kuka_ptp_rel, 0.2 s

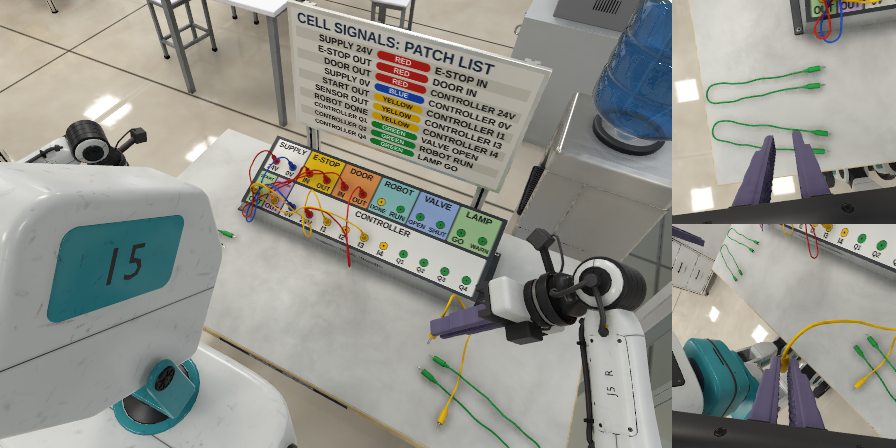R joints 127 72 -103 95 -39 100 7, 370 -282 318, -13 59 -80, 42 -70 -59, 10. L joints 123 85 -108 115 94 -94 -149, 397 412 182, 17 0 -98, 0 -100 0, 23. Torso joints 341. Base. Camera 15 -272 981, 55 29 -79, 47 -88 0

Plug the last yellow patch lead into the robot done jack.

R: PTP_REL {A1 4.75, A2 -0.22, A3 2.30, A4 1.96, A5 1.40, A6 -3.16, A7 -1.75}
R: GRIP(0.2)
L: PTP_REL {A1 -0.09, A2 -0.04, A3 -0.08, A4 0.03, A5 -0.07, A6 0.13, A7 0.06}
SET_torso({t1 0.9})
